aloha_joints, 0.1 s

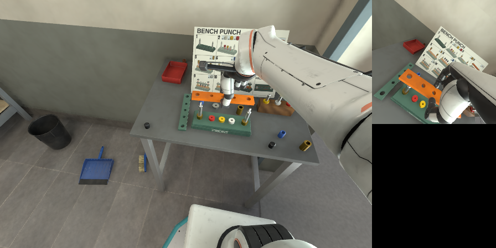R joints -15 -17 121 -19 46 2, 518 125 149, -2 2 -100, 100 9 -2, 19, tips 25 38 155, 25 93 156, 9 64 89, -14 61 80, -31 59 72. Torso joints 376. Base. Camera 15 171 597, 62 12 -78, 19 -98 0
[-0.254, -0.291, 2.115, -0.334, 0.811, 0.035, 0.14, 0.025, 0.038, 0.155, 0.025, 0.093, 0.156, 0.009, 0.064, 0.089, -0.014, 0.061, 0.080, -0.031, 0.059, 0.072, 0.376, 0.000, 0.000, 0.000]

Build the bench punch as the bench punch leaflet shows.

[-0.266, -0.298, 2.137, -0.440, 0.825, 0.172, 0.03, 0.027, 0.059, 0.146, 0.028, 0.073, 0.147, 0.009, 0.064, 0.089, -0.014, 0.062, 0.079, -0.030, 0.059, 0.072, 0.376, 0.000, 0.000, 0.000]
